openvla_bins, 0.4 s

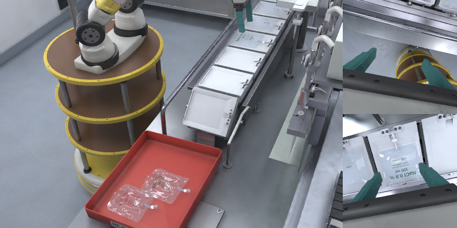R 320 -387 1682, 21 79 57, -46 60 -66, 90. L 212 -577 1830, 5 76 65, -46 60 -66, 110. Camera 1071, -6 -76 -65

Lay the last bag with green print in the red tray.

133 155 147 128 127 128 209 128 128 128 128 128 128 255
